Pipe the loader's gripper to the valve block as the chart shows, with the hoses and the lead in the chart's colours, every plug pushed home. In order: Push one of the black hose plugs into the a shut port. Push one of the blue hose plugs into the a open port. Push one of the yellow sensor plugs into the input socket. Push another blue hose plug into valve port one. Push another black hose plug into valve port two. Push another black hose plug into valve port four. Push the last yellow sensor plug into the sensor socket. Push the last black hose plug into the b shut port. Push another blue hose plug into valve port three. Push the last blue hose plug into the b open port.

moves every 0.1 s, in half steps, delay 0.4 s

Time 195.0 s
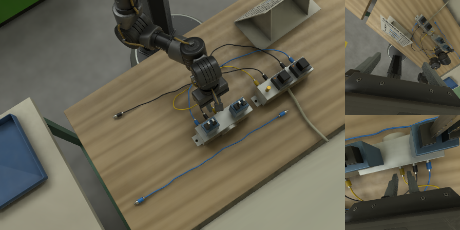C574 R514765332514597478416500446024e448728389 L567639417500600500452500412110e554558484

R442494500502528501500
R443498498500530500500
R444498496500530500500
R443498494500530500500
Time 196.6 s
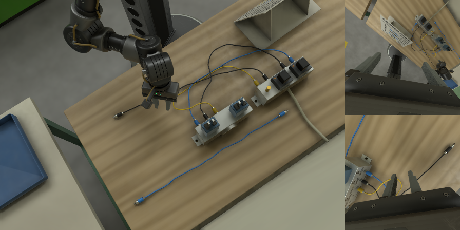C574 R468758330494597475404500526030e409717382 L566639417500600500452500412110e554558484

R453504501500532500500
R453506501500530500500
R454510506499530502500
R456510507499532502500
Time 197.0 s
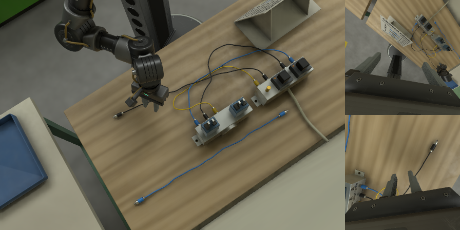C574 R459758331489597476410500544030e405715382 L566639417500600500452500412110e554558484

R459510506499532502500
R460510504499530502500
R464510504499526502500
R469508504500524500500
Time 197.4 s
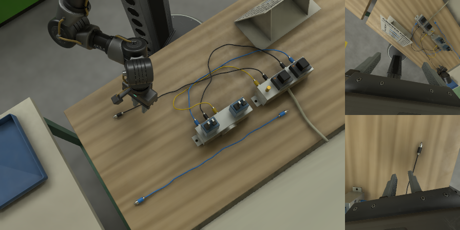C574 R450760331484596479423500563030e400713384 L566639417500600500452500412110e554558484

R475506505500520500500
R482504504500514500500
R492502503499508502500
R497500501
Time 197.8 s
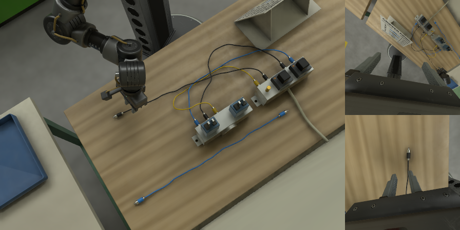C574 R441762332479596483438500579030e398712387 L566639417500600500452500412110e554558484

hold
hold
R495504497501502498503
R488508496501504498500
